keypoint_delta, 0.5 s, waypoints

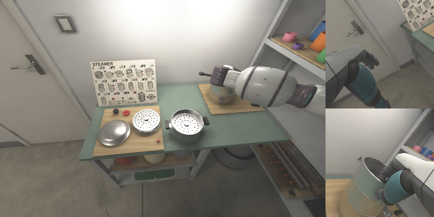R 377 491 688, 28 90 33, 58 -43 69, 0, tips 21 50 152, 33 69 154, 8 68 155. L -713 419 217, 0 100 0, 14 0 -99, 119, tips 21 14 152, 30 -130 154, 6 -130 154. Base. Head -8 47. Camera 682, 0 73 68, 100 0 0

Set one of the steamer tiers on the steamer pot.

R475467441487499511481499515t504527488i498487495m500485493 L500500500 B500500500
